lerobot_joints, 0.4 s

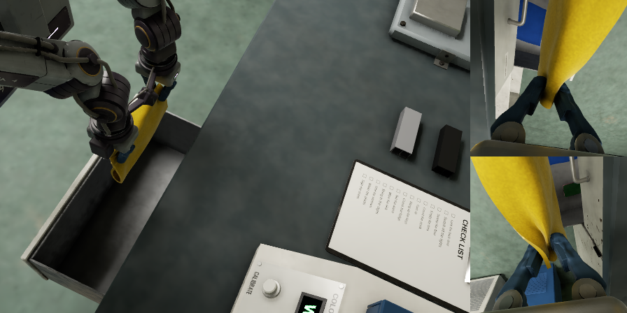R joints 155 4 42 122 25 -39 -68, 304 -75 579, -1 0 -100, 100 -1 -1, 6. L joints 157 3 38 123 21 -39 -68, 304 84 579, 0 0 -100, -100 0 0, 6. Torso joints 404. Base. Camera 555 -378 1303, -6 48 -87, 91 39 15
{"right_j1.pos": 155.1, "right_j2.pos": 4.2, "right_j3.pos": 42.0, "right_j4.pos": 121.5, "right_j5.pos": 25.1, "right_j6.pos": -39.4, "right_j7.pos": -67.8, "right_grip.pos": 8, "left_j1.pos": 157.4, "left_j2.pos": 3.3, "left_j3.pos": 38.5, "left_j4.pos": 122.8, "left_j5.pos": 21.2, "left_j6.pos": -39.2, "left_j7.pos": -68.5, "left_grip.pos": 9, "t1.pos": 403.6, "forward.pos": 0.0, "left.pos": 0.0, "turn_left.pos": 0.0}

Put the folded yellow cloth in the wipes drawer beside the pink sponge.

{"right_j1.pos": 155.1, "right_j2.pos": 4.2, "right_j3.pos": 41.9, "right_j4.pos": 121.5, "right_j5.pos": 25.0, "right_j6.pos": -39.4, "right_j7.pos": -67.9, "right_grip.pos": 6, "left_j1.pos": 157.4, "left_j2.pos": 3.2, "left_j3.pos": 38.3, "left_j4.pos": 122.8, "left_j5.pos": 21.0, "left_j6.pos": -39.1, "left_j7.pos": -68.5, "left_grip.pos": 6, "t1.pos": 360.4, "forward.pos": 0.1, "left.pos": 0.1, "turn_left.pos": 0.0}
